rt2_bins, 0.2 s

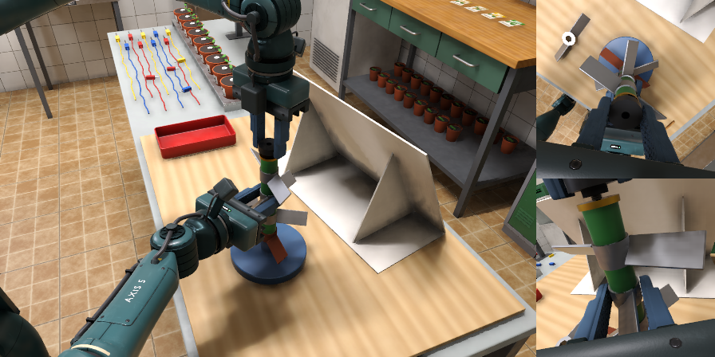R 561 190 170, 67 72 -17, 73 -68 0, 33. L 564 194 276, 0 0 -100, 70 -72 0, 34. Camera 525 -356 656, 5 77 -63, 100 -6 0

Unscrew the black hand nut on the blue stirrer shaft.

0 128 128 128 128 128 128 255 129 128 128 128 128 205 254
